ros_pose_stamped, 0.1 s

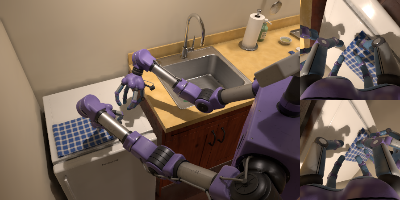R 708 -177 958, 9 52 -85, 69 59 43, 62, tips 0 -40 179, 40 0 179, 0 41 179, -40 0 179. L 726 -42 932, -1 -47 -89, -70 63 -32, 62, tips 0 41 179, 41 0 179, 0 -41 179, -41 0 179. Camera 152 626 1935, 33 -64 -70, -89 -46 0
right_pose: {position: {x: 0.7079, y: -0.1769, z: 0.9580}, orientation: {x: -0.369, y: -0.888, z: -0.267, w: 0.061}}
right_gripper: {position: 0.0615}
right_thumb: {thumb_x: 0.0000, thumb_y: -0.0404, thumb_z: 0.1787}
right_index: {index_x: 0.0401, index_y: 0.0005, index_z: 0.1787}
right_middle: {middle_x: 0.0001, middle_y: 0.0407, middle_z: 0.1785}
right_ring: {ring_x: -0.0403, ring_y: 0.0003, ring_z: 0.1787}
left_pose: {position: {x: 0.7264, y: -0.0422, z: 0.9318}, orientation: {x: 0.368, y: -0.898, z: 0.220, w: 0.096}}
left_gripper: {position: 0.0620}
left_thumb: {thumb_x: 0.0000, thumb_y: 0.0408, thumb_z: 0.1790}
left_index: {index_x: 0.0407, index_y: 0.0000, index_z: 0.1787}
left_middle: {middle_x: 0.0000, middle_y: -0.0408, middle_z: 0.1787}
left_ring: {ring_x: -0.0407, ring_y: 0.0000, ring_z: 0.1787}

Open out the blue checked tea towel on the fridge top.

right_pose: {position: {x: 0.7061, y: -0.1799, z: 0.9592}, orientation: {x: -0.361, y: -0.891, z: -0.267, w: 0.063}}
right_gripper: {position: 0.0620}
right_thumb: {thumb_x: 0.0000, thumb_y: -0.0412, thumb_z: 0.1791}
right_index: {index_x: 0.0405, index_y: 0.0004, index_z: 0.1788}
right_middle: {middle_x: 0.0001, middle_y: 0.0411, middle_z: 0.1787}
right_ring: {ring_x: -0.0407, ring_y: 0.0003, ring_z: 0.1788}
left_pose: {position: {x: 0.7266, y: -0.0453, z: 0.9320}, orientation: {x: 0.367, y: -0.898, z: 0.222, w: 0.095}}
left_thumb: {thumb_x: 0.0000, thumb_y: 0.0412, thumb_z: 0.1790}
left_index: {index_x: 0.0403, index_y: 0.0000, index_z: 0.1786}
left_middle: {middle_x: 0.0000, middle_y: -0.0413, middle_z: 0.1786}
left_ring: {ring_x: -0.0403, ring_y: 0.0000, ring_z: 0.1786}
